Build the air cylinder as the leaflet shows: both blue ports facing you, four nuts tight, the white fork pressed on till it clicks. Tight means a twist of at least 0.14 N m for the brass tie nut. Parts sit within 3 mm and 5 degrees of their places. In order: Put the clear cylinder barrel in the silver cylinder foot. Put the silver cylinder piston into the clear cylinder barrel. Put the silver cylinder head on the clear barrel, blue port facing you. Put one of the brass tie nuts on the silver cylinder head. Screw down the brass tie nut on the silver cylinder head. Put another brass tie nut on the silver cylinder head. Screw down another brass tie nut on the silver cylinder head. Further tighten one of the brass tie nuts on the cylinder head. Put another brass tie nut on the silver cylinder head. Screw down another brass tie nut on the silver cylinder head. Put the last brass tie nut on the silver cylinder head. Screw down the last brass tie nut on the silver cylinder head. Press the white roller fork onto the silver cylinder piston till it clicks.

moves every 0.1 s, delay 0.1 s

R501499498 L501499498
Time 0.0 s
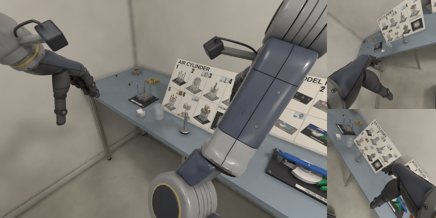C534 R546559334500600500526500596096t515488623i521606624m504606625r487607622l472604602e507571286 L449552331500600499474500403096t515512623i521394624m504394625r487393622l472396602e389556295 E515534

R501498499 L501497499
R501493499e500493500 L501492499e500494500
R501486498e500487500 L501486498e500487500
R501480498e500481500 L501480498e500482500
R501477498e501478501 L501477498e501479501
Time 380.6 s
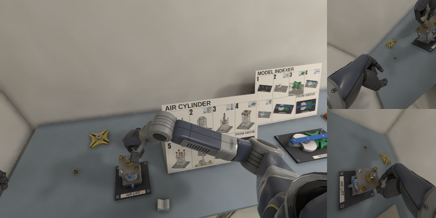C542 R472637337500600500414500551004t515533624i515561626m507543574r490540566l478539559e570605314 L392611291500600500496500400012t515472624i515434625m507456574r490460566l479461560e380570188 E482542

R501499499500511500500t501510497i502489496m500500499r500500499l501500499
R501500499500518500500t502520492i504479491m500500497r500500497l501500497
R501500499500526500500t503524490i505475488
R501499498500533500500t504526489i505474487m500500497r500500497e477508502
R501499499500538500500t505526488i505473486m500500497r500500497l501501498
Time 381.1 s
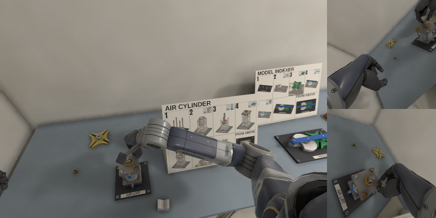C542 R472637337500600499435500576000t514536623i516558625m507543571r490540563l479539557e566608313 L392611291500600500496500400012t515472624i515434625m507456574r490460566l479461560e380570188 E482542

R501499499501541500500t504525489i505474487m500500497l501501498
R501499499501542499500t504524489i505475488m500500497r500500497l500501498e459503504
R501499499500535499500t504523490i505476489m500500497r500500497l500500498
R500499499500519500500t504522491i504478490m500500497l500500498
R501499499t504521492i504479491m500500497r500501497l500501498
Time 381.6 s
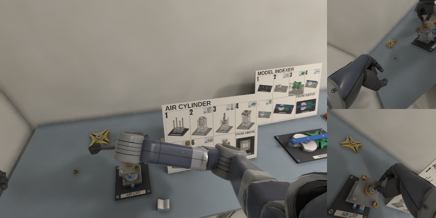C542 R472637337500600500498500600000t514536623i516558625m507544567r490540559l479540554e548611314 L392611291500600500496500400012t515472624i515434625m507456574r490460566l479461560e381570188 E482542

Rt504520492m500500497l500501498
Rt504519493i504480492
Rt502512496i502488495
Rt500502499i499498499m500500501r500500501l500500501
R500499499500492500500t500499500i495502500
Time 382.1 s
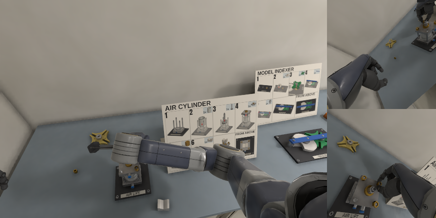C542 R472637337500600500500500600000t514536623i519558625m507544564r490541557l478541551e547612314 L392611291500600500496500400012t515472624i515434625m507456574r490460566l479461560e380570188 E482542

R501499500500474500500t501497500i499502500e525497501
R501499499500459500500t501497500i499503500m500500501
R502500499500453500500t501497500e543492498
R502500499500452500500
R502499500500452501500m500500501r500499501l500499501
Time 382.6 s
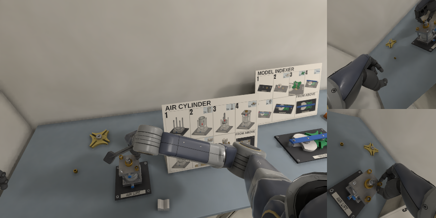C542 R472637337501600500442500581007t514531623i516562625m507544565r490541558l478541552e560609314 L392610291500600501496501400012t515472624i515434625m507456574r490460566l479461560e380570188 E482542

R501499500500460501500t500499500i500501500m500500502r500500502
R501498500500479501500r500500502l501499502e512490503
R501499500500494501500t500499501i500501500m500500502r500500502l501498503
Ri500501500m500500502r500500502
Rt501499501r500500502l500499503
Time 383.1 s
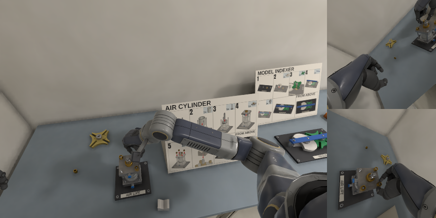C542 R472636337500600500412500547009t514530624i515564625m507543568r490540561l479539556e571604314 L392610291500600500496500400012t515472624i515434625m507456574r490460566l479461560e380570188 E482542

R501499499500495500500i500501500m499500502r500500502
R501499499500484500500m499500502r500500502
R501499500500480500500r500500502l500500502
R501500500500487501500m500500502r500500502
Rm500500502r500500502
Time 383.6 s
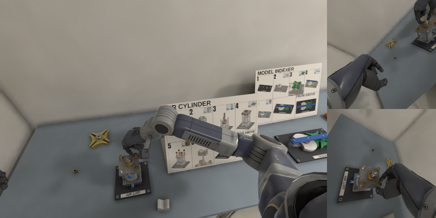C542 R472636337500600500404500527010t515529624i516565625m506543570r490540564l478539559e572602315 L392610291500600500496500400012t515472624i515434625m507456574r490460566l479461560e380570188 E482542

Rm500500502r500500502
Rm500500502
Rt500505500i500496500m500500503
hold
R501499499500501499500t500505500i500496500
R501499499500502499500t500503500i500495500
